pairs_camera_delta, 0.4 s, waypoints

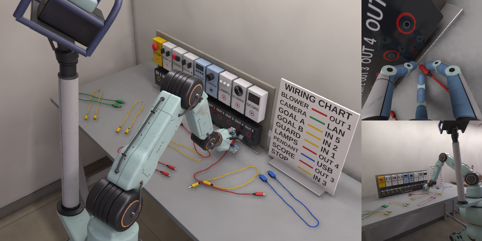R 221 90 1618, 54 10 84, -37 92 13, 22, tips 0 -20 147, 16 9 146, -17 8 146. Base. Camera 1044, -1 -81 -59

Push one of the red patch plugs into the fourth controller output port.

position x=-1 y=+2 z=+1 rotation rx=-0.1 ry=+0.0 rz=+0.0 grip=-22 thumb thumb_x=+0 thumb_y=+6 thumb_z=-2 index index_x=-6 index_y=-2 index_z=-2 middle middle_x=+7 middle_y=-2 middle_z=-3 | base forward=+0 left=+0 turn_left=+0.0
